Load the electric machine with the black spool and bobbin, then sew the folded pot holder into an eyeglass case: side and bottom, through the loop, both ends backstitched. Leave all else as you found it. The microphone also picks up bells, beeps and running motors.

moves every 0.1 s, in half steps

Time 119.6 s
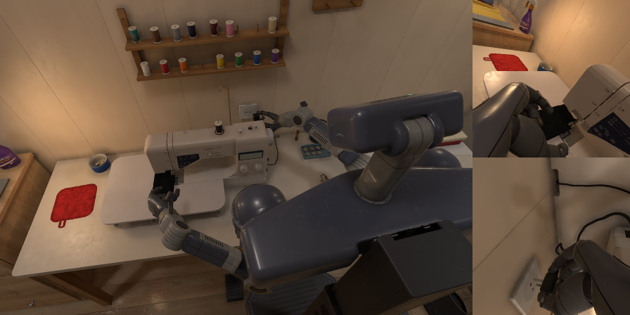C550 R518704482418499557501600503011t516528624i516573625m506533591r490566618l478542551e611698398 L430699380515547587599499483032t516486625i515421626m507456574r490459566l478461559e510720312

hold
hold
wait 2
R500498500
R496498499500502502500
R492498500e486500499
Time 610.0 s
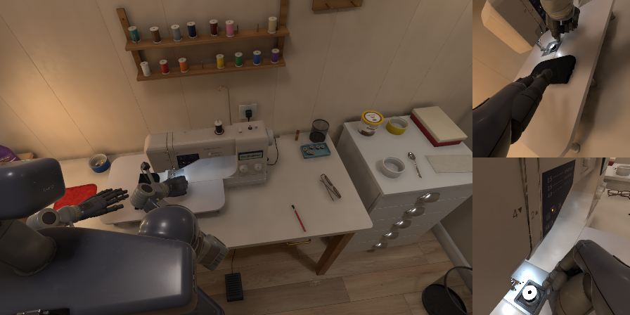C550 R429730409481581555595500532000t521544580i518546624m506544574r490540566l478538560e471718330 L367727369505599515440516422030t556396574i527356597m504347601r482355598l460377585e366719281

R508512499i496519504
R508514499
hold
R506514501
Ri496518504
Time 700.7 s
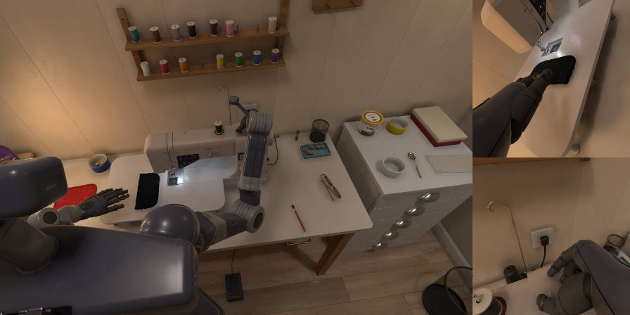C550 R498674435450582529552502585018t516524624i515569626m507544574r490540566l479539560e501694350 L368727370505599515440515422030t556396574i527356597m504347601r482355598l460377585e366719281

R508498499t499502500
R506498499
R504498498
R506498499t499502500
hold
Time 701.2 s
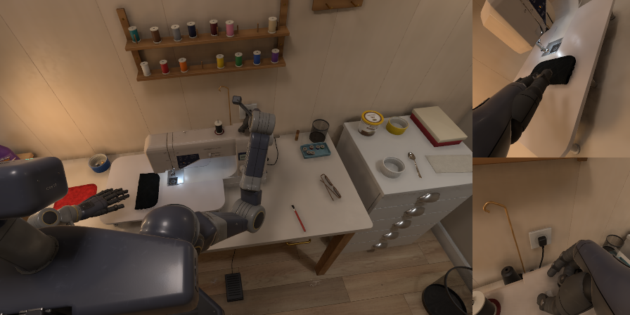C550 R500674435450582529552502585017t515525625i515569626m507544574r490540566l479539560e502693350 L368727370505599515440515422030t556396574i527356597m504347601r482355598l460377585e366719281

R502500498t499501500
hold
R498498498
hold
hold
R496492496
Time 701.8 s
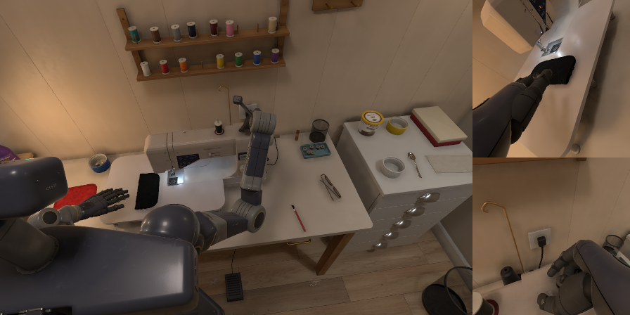C550 R501674435450582529552502585017t515525625i515569626m507544574r490540566l479539560e502693350 L368727370505599515440515422030t556396574i527356597m504347601r482355598l460377585e366719281

R494486495t499500499
R494484497
R494482497t500499500
R497478492
R497472488
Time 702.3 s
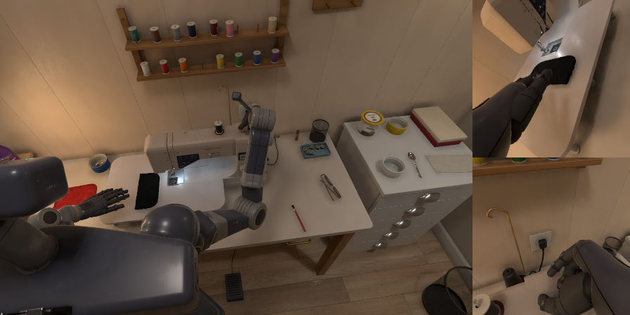C550 R500669434450582529552502585017t514524624i515569626m507544574r490540566l479539560e503691352 L368727370505599515440515422030t556396574i527356597m504347601r482355598l460377585e366719281

R500470484
R498472484
R497482490
hold
hold
Rt501501500i500501500
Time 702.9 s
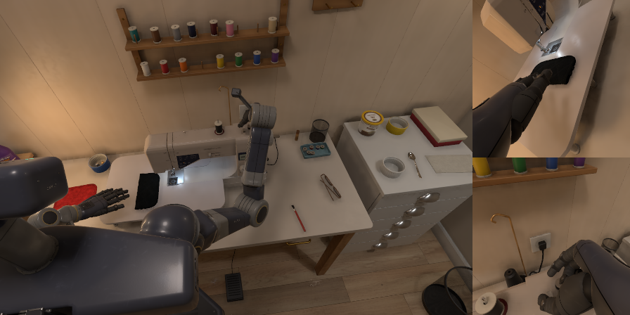C550 R500665432450582529552502585017t514524624i515569626m507544574r490540566l479539560e504688353 L368727370505599515440515422030t556396574i527356597m504347601r482355598l460377585e366719281

Rt518508500i500511501m499500508r500500502
Rt542527491i502540495m498512534r499502521l500498506
Rt549546475i505559483m496557550r495532550l495509532
Rt531557460i506554475m498599523r493584541l486547543
Rt500554458i509531480m500593489r493599506l479575522
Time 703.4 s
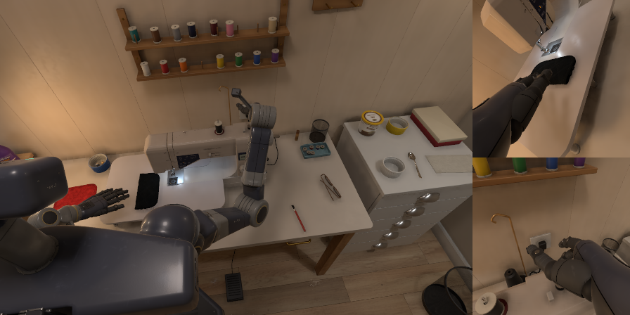C550 R500665432450582529552502585034t570579593i521633607m503622623r484598621l468566603e504688353 L368727370505599515440515422030t556396574i527356597m504347601r482355598l460377585e366719281

Rt492532473r497564485l483569493
Rt495513488m501514489l492532486
Rt496499502i498492508m500494506r501500500l500508493
Rt495486511i491461524m499451523r502471515l503491506
Rt485472514i491429525m500408503r504427509l509458513
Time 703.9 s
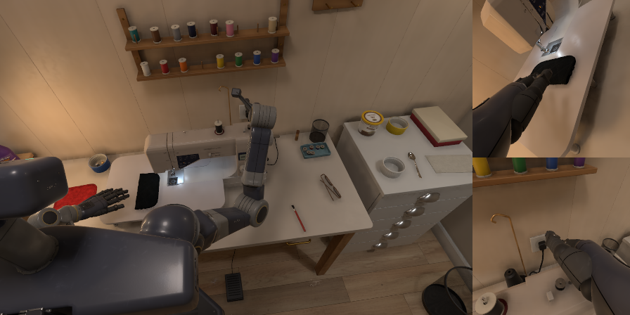C550 R500665432450582529552502585009t557592584i519615620m503618624r484619616l460610596e504688353 L368727370505599515440515422030t556396574i527356597m504347601r482355598l460377585e366719281

Rt475460506i495427513m502409463r506410471l516429491
Rt469459495i500449499m503448453r506438448l516438464
Rt478471494r503478460l518472459
Rt488486495i501491498l505496477
Rt495497498m500499494r500500494
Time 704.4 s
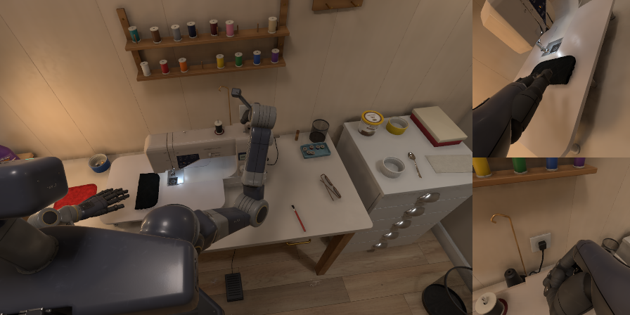C550 R500665432450582529552502585000t524547583i517550625m506544579r490540570l478539562e504688353 L368727370505599515440515422030t556396574i527356597m504347601r482355598l460377585e366719281

Rt497497498i500498500l500500497e509496493
Rt498498499e527490479
Rt499498499e542484468
Re546478463
Re545472461
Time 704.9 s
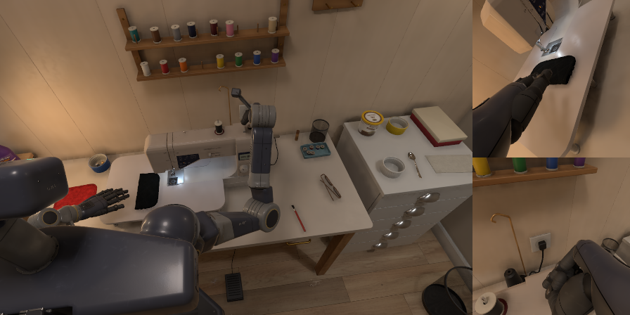C550 R500665432450582529552502585000t521544580i517547624m506543574r490540566l478539559e512685347 L368727370505599515440515422030t556396574i527356597m504347601r482355598l460377585e366719281

Re543468460
Re542466462
Re540462462
Re538456462
R500492486502500500500e528468465
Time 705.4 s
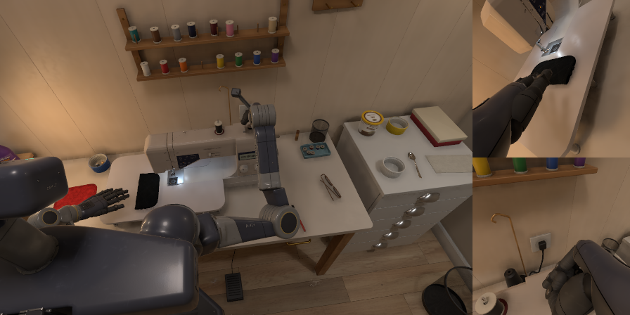C550 R500665432450582528552502585000t521544580i517546624m506543574r490540566l478539559e524675336 L368727370505599515440515422030t556396574i527356597m504347601r482355598l460377585e366719281

R499486470504502502500e515490472
R496482461504502502500
R494484459504504502500
R494488459504504502500
R494490459504502504500
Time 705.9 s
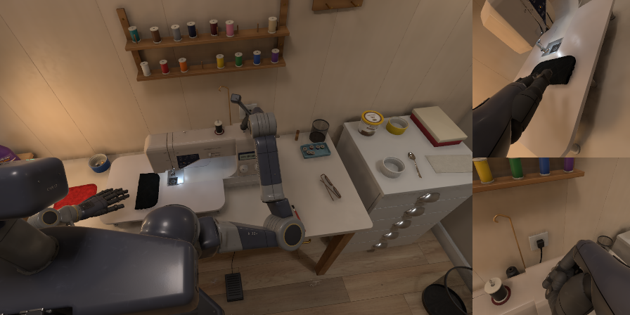C550 R499661422449580533555500584000t521544580i517546624m506543574r490540566l478539559e526675329 L368727370505599515440515422030t556396574i527356597m504347601r482355598l460377585e366720281

R490494459504502504500
R489500458504504504500
R482506460506506505500
R473516457507506507500e486536464
R463526456507506507500e478546459
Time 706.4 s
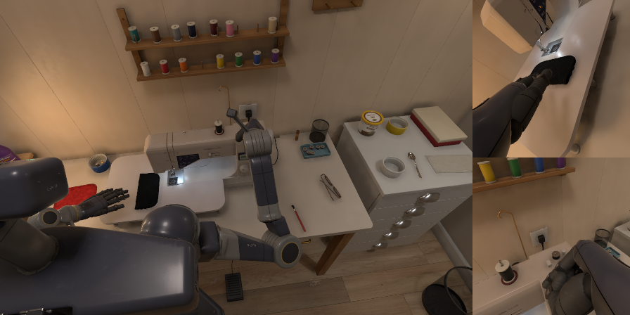C550 R495664411447575540559499581000t521544580i517546624m506543574r490540566l478539559e524683320 L368727370505599515440515422030t556396574i527356597m504347601r482355598l460377585e366720281

R454534457507506507500
R450538460507508507500
R447542466507508507500
R449542472509508507500
R450544478509508509500
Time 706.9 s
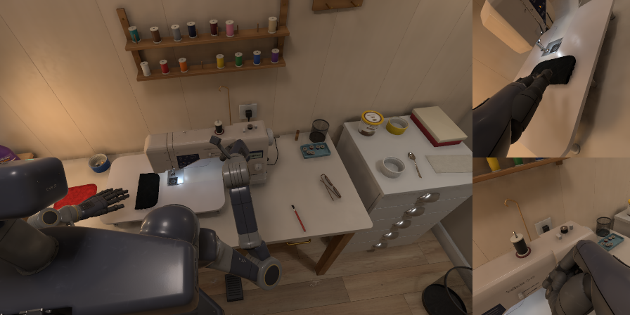C550 R481675402445567550565497575000t521544580i517546624m506543574r490540566l478539559e511701311 L368727370505599515440515422030t556396574i527356597m504347601r482355598l460377585e366719281

R452546481509508509500e409568464
R454550483509508509500e382570461
R461546486509508507500e363566469
R469532491508506505500e371548486
R477520493506504503500e366532507
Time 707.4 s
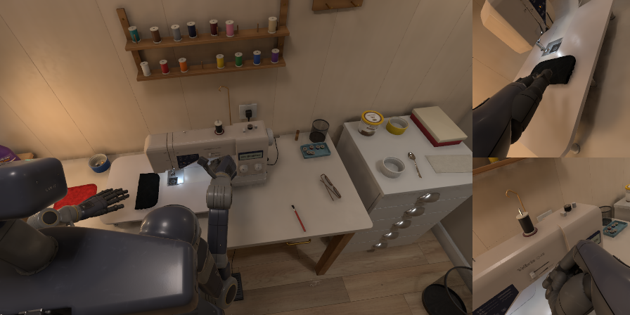C550 R471686399445559559571496570000t521544580i517546624m506543574r490540566l478539559e478719302 L368727370505599515440515422030t556396574i527356597m504347601r482355598l460377585e366719281

R481518494504504502500e338520526
R481520494504504504500e319500534
R478522496504504504500e317476532
R470528497506504505500e323450515
R464534496507506507500e345434487
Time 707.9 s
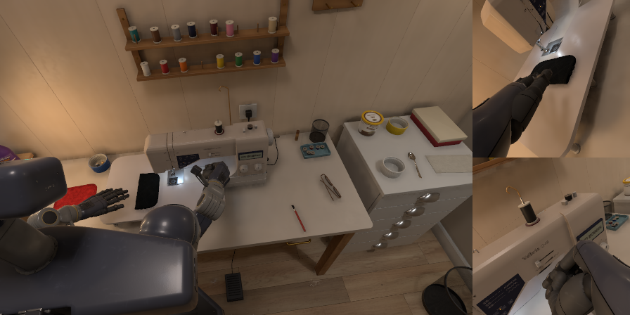C550 R465692399445553564574495567000t521544580i517546624m506543574r490540566l478539559e430716308 L367727370505599515440515422030t556396574i527356597m504347601r482355598l460377585e366719281

R458538495507508509500e372424460
R456540497511510511500e392414440
R454542499515514512500e415414428
R453540503515514512500e445428430
R453534507515514514500e475448437
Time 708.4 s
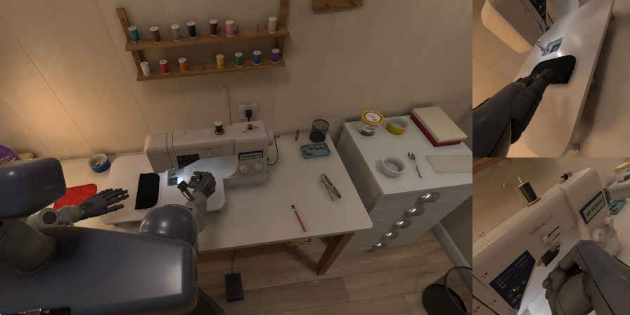C550 R452703400447539576581497558000t521544580i517546624m506543574r490540566l478539559e404695292 L367727370505599515440515422030t556396574i527356597m504347601r482355598l460377585e366719281

R456530511513514513500e490464447
R460526512511512511500e494472463
R464516512509510507500e490476481
R468512515508508505500e491486491
R470510519506504505500e498498498
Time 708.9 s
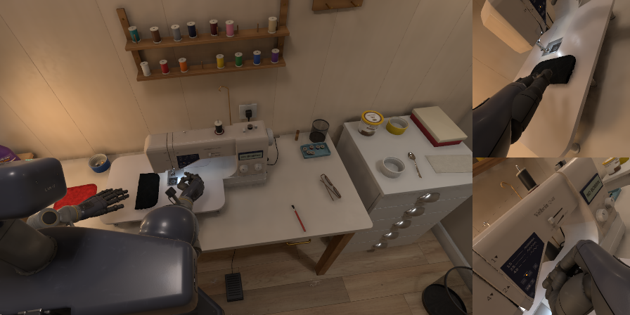C550 R442708403452529583586499550000t521544580i517546624m506543574r490540566l478539559e402687283 L367727370505599515440515422030t556396574i527356597m504347601r482355598l460377585e366719281

R471508523504504504500e506506501
R475506525504504504500e508512503
R479506522504502502500e508512505
R491502511
hold
